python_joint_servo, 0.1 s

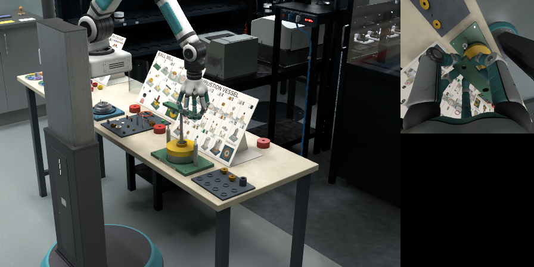R joints 73 34 110 1 38 -163, 209 -476 1087, 0 2 -100, 1 100 2, 49, tips 0 -32 144, 22 -8 145, 22 24 145, -22 23 145, -22 -9 145. Torso joints 902. Base. Camera -1011 -2031 1855, 58 72 -40, 78 -63 1
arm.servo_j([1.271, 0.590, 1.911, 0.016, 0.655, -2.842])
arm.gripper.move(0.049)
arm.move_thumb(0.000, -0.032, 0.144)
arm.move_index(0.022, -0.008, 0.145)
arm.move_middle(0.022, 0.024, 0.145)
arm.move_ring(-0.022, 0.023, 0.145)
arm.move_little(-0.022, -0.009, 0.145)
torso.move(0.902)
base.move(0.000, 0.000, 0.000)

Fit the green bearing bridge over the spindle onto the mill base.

arm.servo_j([1.275, 0.620, 1.894, 0.031, 0.662, -2.858])
arm.gripper.move(0.033)
arm.move_thumb(0.000, -0.024, 0.141)
arm.move_index(0.004, -0.012, 0.137)
arm.move_middle(0.003, 0.023, 0.139)
arm.move_ring(-0.002, 0.021, 0.139)
arm.move_little(-0.006, -0.013, 0.138)
